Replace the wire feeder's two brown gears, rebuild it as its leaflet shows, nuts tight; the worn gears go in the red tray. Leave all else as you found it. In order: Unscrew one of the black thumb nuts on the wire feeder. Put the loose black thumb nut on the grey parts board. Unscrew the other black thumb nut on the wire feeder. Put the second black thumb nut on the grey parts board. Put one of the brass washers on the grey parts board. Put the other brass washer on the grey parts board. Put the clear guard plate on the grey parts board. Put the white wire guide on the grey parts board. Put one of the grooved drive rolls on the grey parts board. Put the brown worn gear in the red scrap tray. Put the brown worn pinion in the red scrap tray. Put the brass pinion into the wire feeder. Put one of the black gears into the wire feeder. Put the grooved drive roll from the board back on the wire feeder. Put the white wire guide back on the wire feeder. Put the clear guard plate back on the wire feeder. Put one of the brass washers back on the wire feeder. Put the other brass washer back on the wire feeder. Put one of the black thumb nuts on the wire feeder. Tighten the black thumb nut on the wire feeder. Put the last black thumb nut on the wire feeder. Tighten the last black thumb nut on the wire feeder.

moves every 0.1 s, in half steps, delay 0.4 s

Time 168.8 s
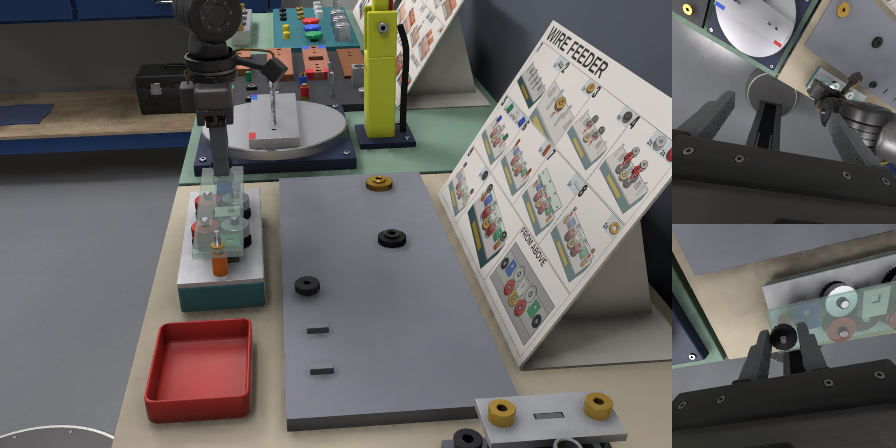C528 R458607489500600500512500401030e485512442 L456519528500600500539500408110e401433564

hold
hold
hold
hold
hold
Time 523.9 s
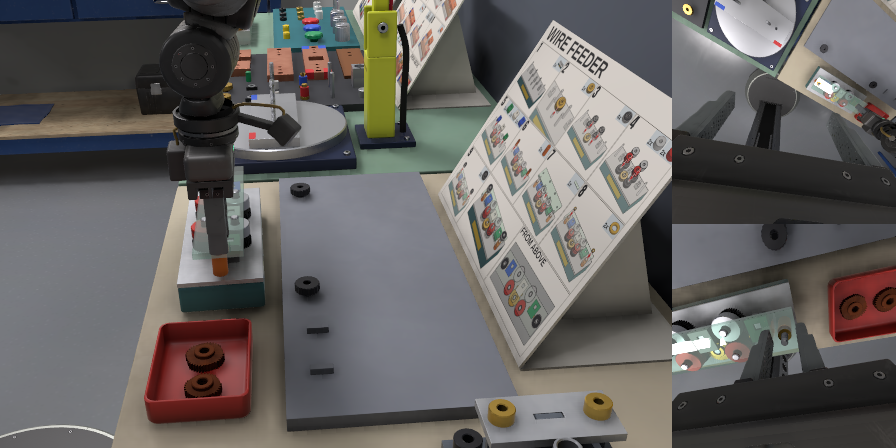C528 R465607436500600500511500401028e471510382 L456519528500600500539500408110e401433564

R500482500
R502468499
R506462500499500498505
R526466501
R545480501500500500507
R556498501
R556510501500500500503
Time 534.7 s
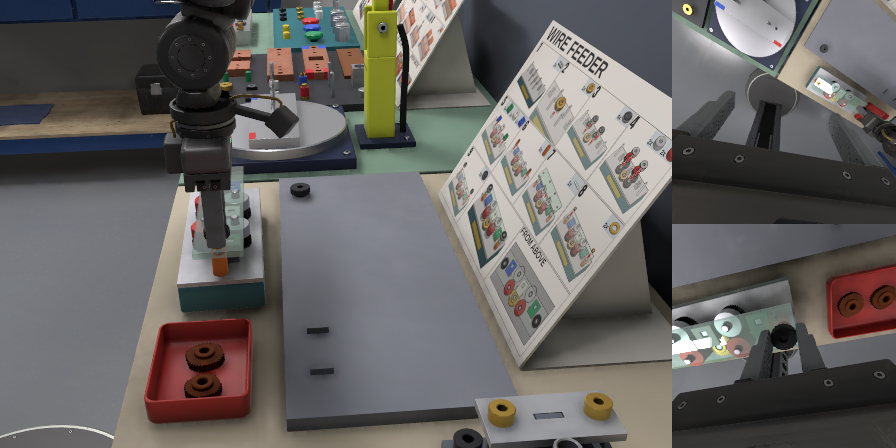C528 R465605436500600500511500401029e471509382 L456519528500600500539500408110e401433564

hold
hold
hold
hold
hold
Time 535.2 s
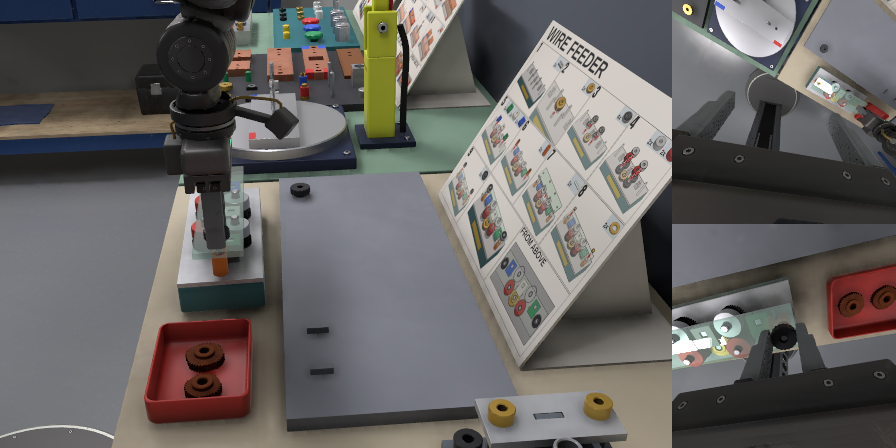C528 R465605436500600500511500401028e471509381 L456519528500600500539500408110e401433564

R502500499
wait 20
R502500499500506500500
R502500499500520500500
R502500499500530500500
R502500499500534500500
R502500499500532500500
R502500499500534500500
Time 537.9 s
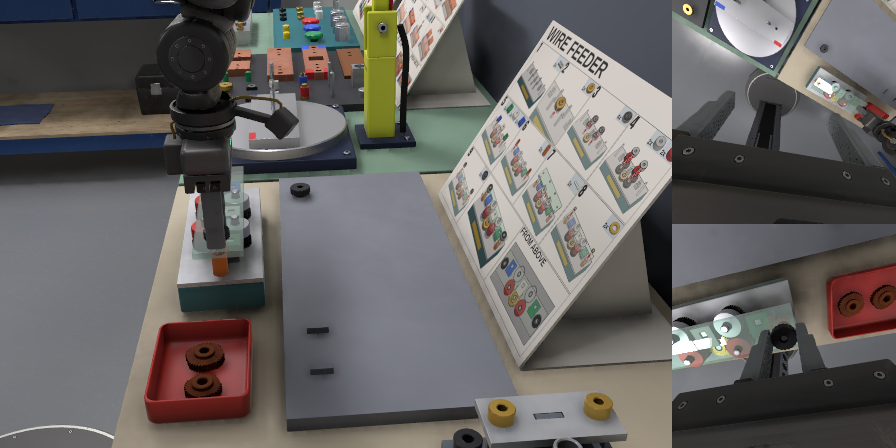C528 R465605436500600500509500400028e471509382 L456519528500600500539500408110e401433564

R502500499499534498500
R502500499499534498500
R502500499500534500500
R502500499500534500500
R502500499500532500500
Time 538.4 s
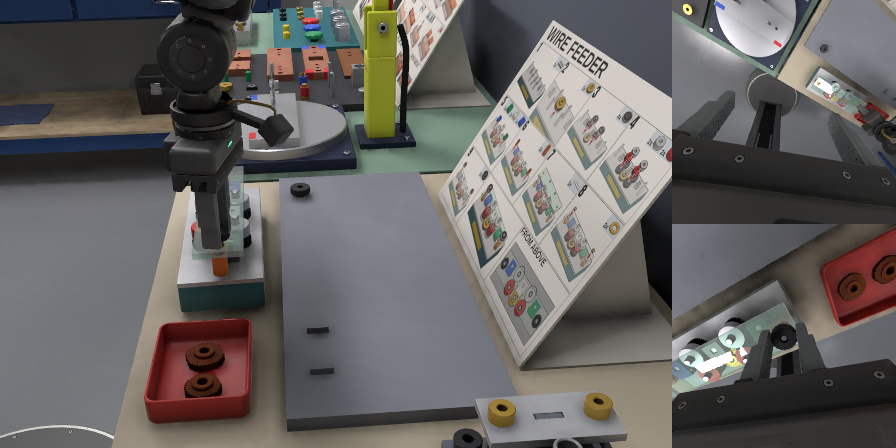C528 R465605436500600500480500402028e471509381 L456519528500600500539500408110e401433564

R502500499500532500500
R502500499500534500500
R502500499500534500500
R502500499500534500500
R502500499500534500500
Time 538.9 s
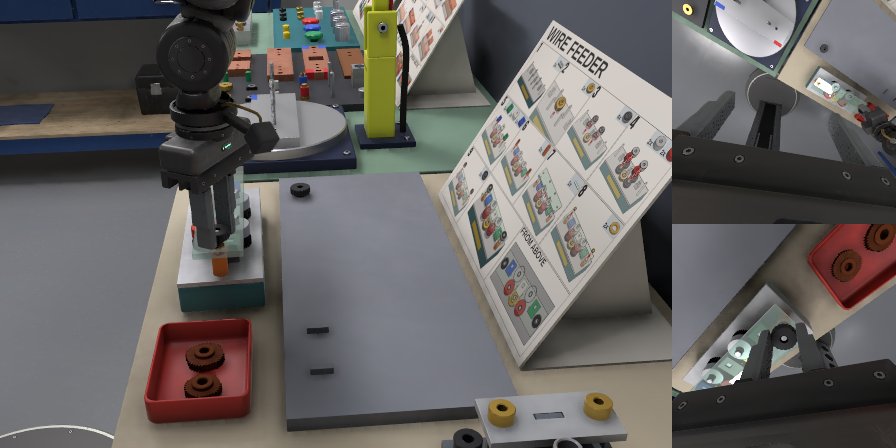C528 R465605435500600500453500412028e470510381 L456519528500600500539500408110e401433564

R502500499499534498500
R502500499499534498500
R502500499500526500500
R502500499500514500500
hold
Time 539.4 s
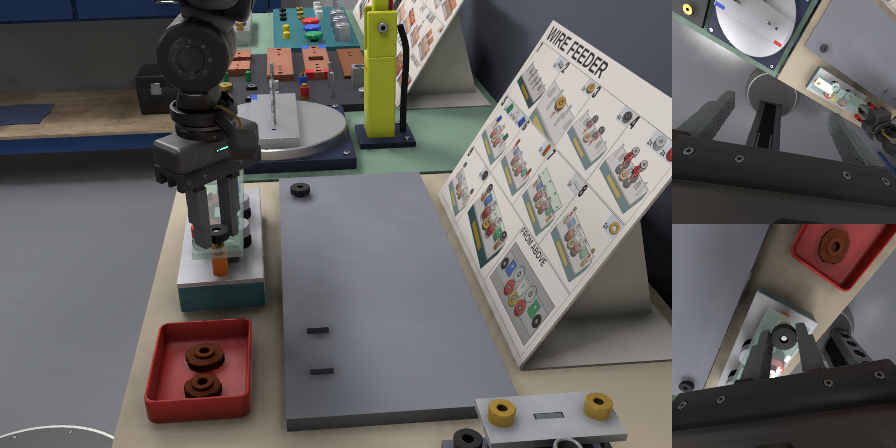C528 R465605435500600500429500429028e470510381 L456519528500600500539500408110e401433564

hold
R502500499500506500500
R502500499500530500500
R502500499500556500500
R502500499500570500500
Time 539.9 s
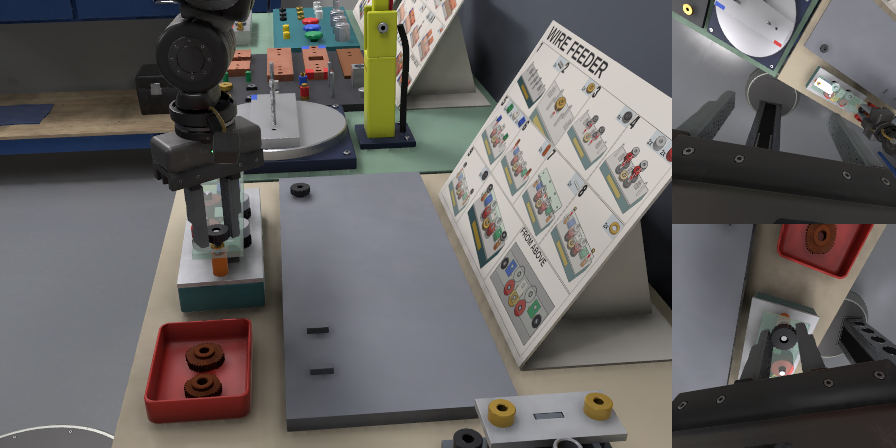C528 R465605435500600500420500440028e470510381 L456519528500600500539500408110e401433564

R502500499498574501500
R502500499498574501500
R502500499500574500500
R502500499500576500500
R502500499500576500500
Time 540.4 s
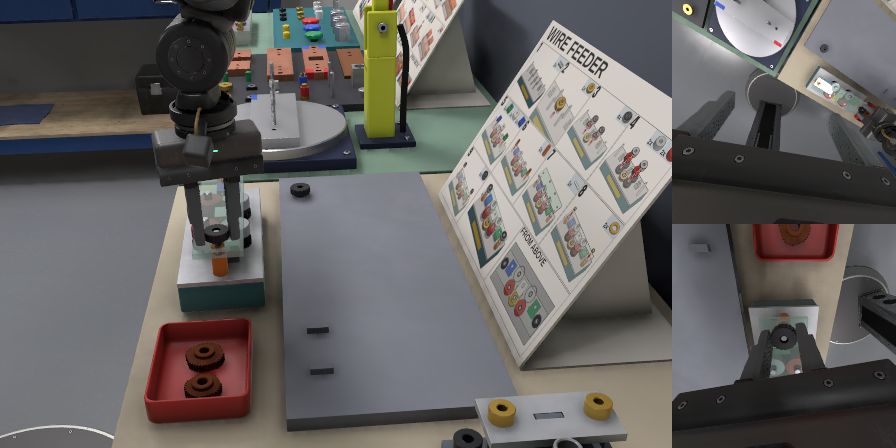C528 R465605435500600500402500481028e470511381 L456519528500600500539500408110e401433564

R502500499500574500500
R502500499500574500500
R502500499500574500500
R502500499500572500500
R502500499500546500500
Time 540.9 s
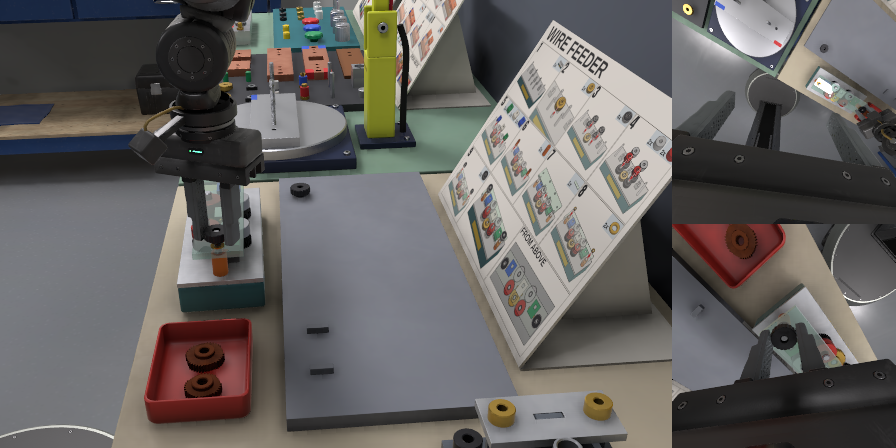C528 R465605435500600500411500545028e470512380 L456519528500600500539500408110e401433564

R502500499500520500500
hold
hold
R500500500500500500516
hold
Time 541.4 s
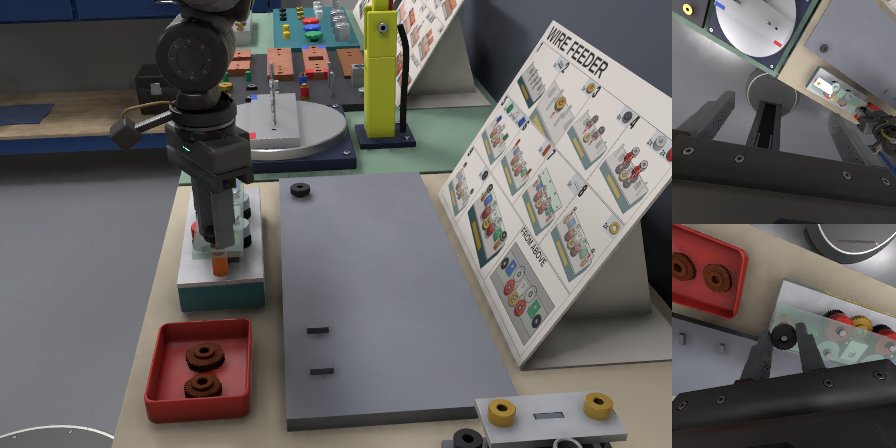C528 R465605435500600500440500580028e470513380 L456519528500600500539500408110e401433564

hold
hold
hold
hold
hold
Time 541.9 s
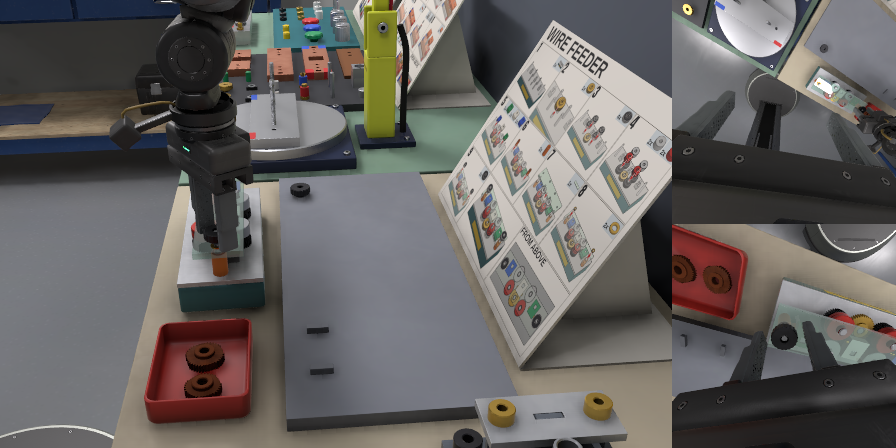C528 R465606435500600500440500580044e470513380 L456519528500600500539500408110e401433564

R500500500
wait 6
R500500500500486500500
R500500500500462500500
R500500500500442500500
R498500501500436500500
R498500501500434500500
R498498501500434500500
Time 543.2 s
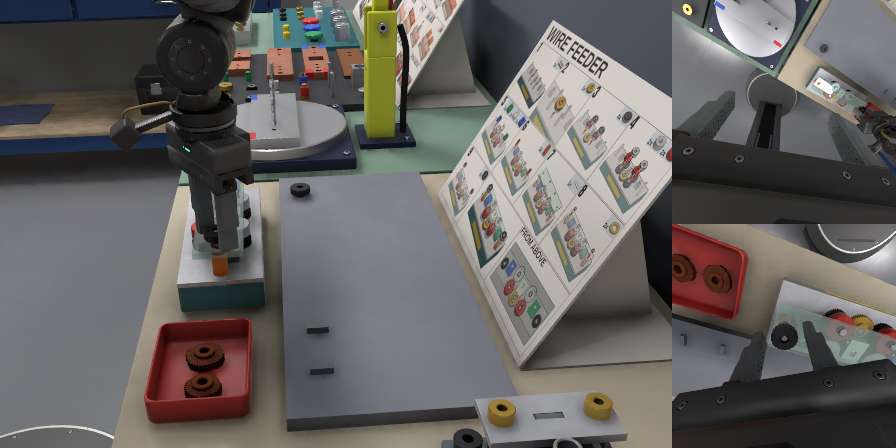C528 R465606435500600500435500576044e469513380 L456519528500600500539500408110e401433564

R501498502500434500500
R500500500500436500500
R500500500500436500500
R500500500500436500500
R500500500500434500500
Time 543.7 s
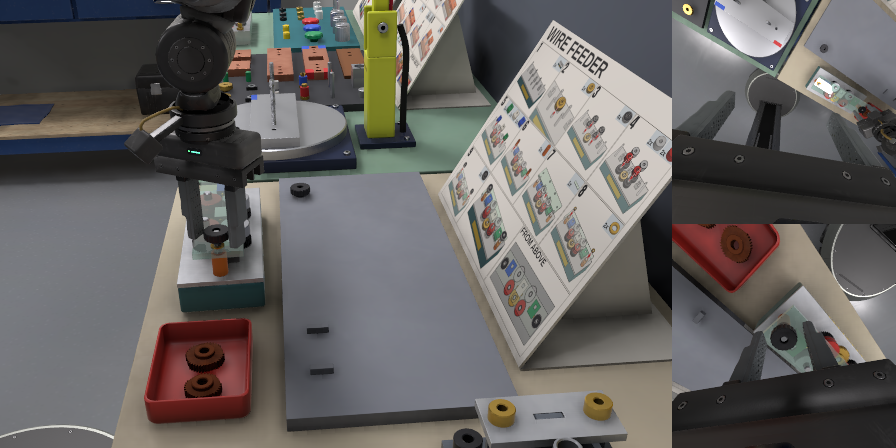C528 R464605435500600500404500529044e469513380 L456519528500600500539500408110e401433564

R500500500500434500500
R500500500500434500500
R500500500500434500500
R498500501502436499500
R498498501502436499500
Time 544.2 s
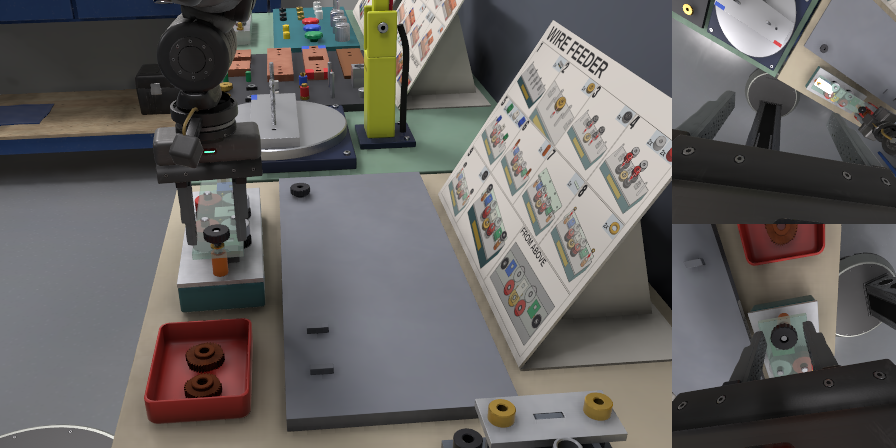C528 R465606435499600500404499472044e469514380 L456519528500600500539500408110e401433564

R500498500500436500500
R500500500499434498500
R501500502500434500500
R500500500500434500500
R500500500500434500500
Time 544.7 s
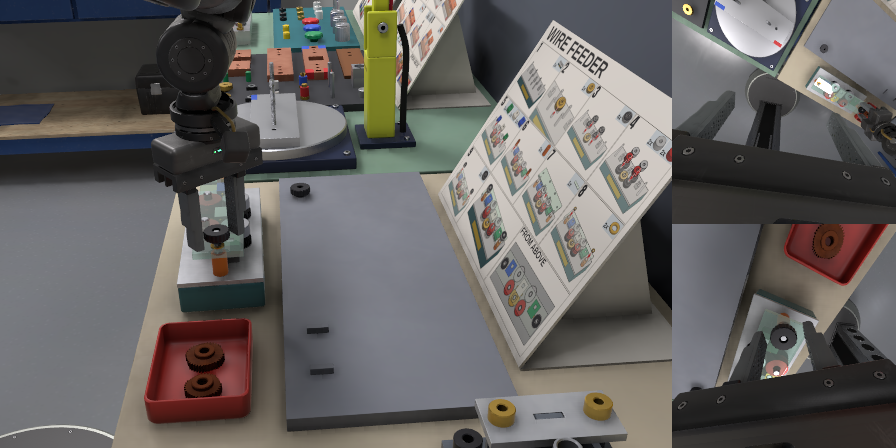C528 R465605435500600500435500424044e469514380 L456519528500600500539500408110e401433564

R500500500500434500500
R500500500500434500500
R500500500500436500500
R500500500500436500500
R500498500500436500500
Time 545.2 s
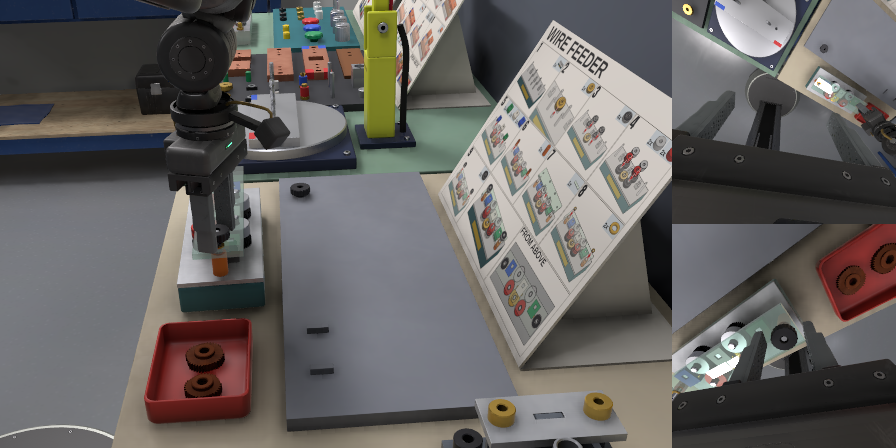C528 R465606436500600500488500401044e469515380 L456519528500600500539500408110e401433564

R498500501500434500500
R498500501502448499500
hold
R500498500500494500500
R500500500
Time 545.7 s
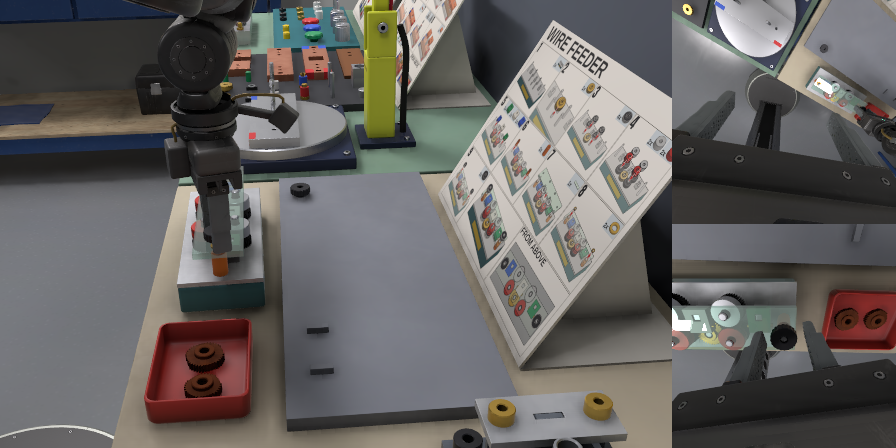C528 R465605435500600500545500410044e469516380 L456519528500600500539500408110e401433564

hold
hold
hold
hold
R500498500500500500497
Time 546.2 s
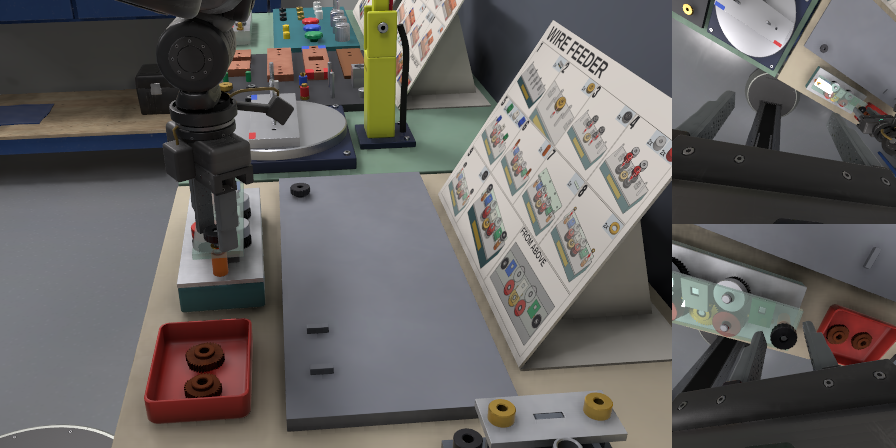C528 R465606435500600500560500420044e469516379 L456519528500600500539500408110e401433564

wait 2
R500500500500500500497
hold
R498500501500500500497
R498500501
R500500500500500500497
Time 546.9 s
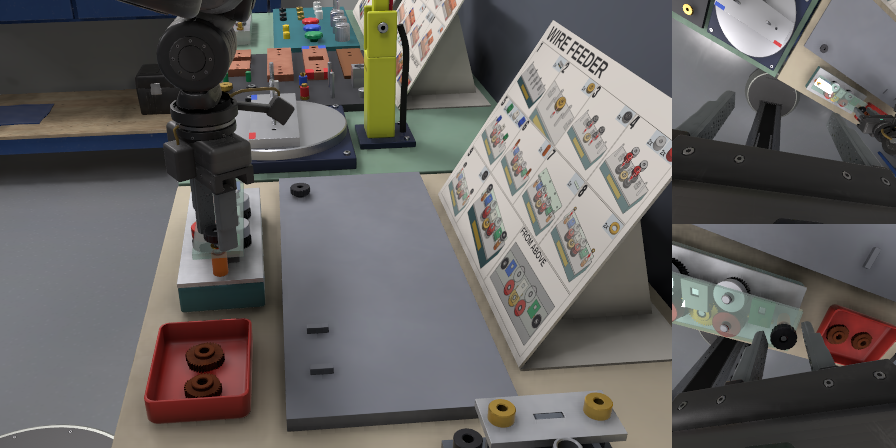C528 R465605436500600500559500420038e469516379 L456519528500600500539500408110e401433564

R500500500
R500500500500500500497
hold
R500500500500500500497
hold
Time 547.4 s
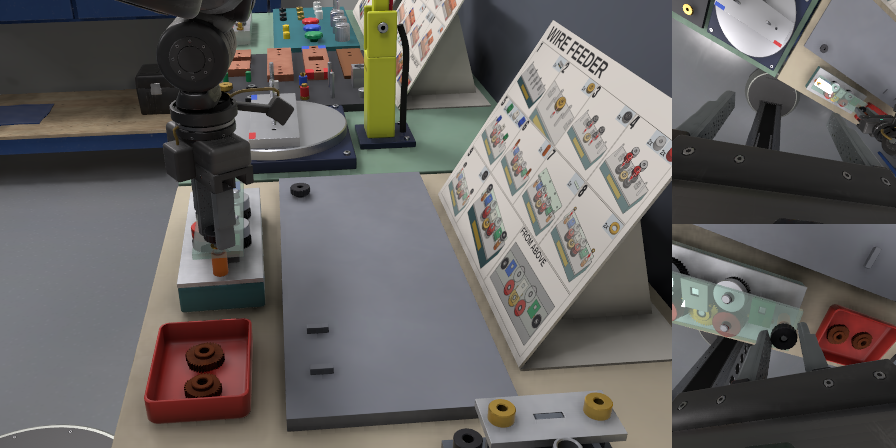C528 R465606435500600500559500420032e469516379 L456519528500600500539500408110e401433564

R500500500500500500497
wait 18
R500500500500518500500
R500500500500550500500
R500500500500574500500
R500500500500582500500
R500500500500584500500
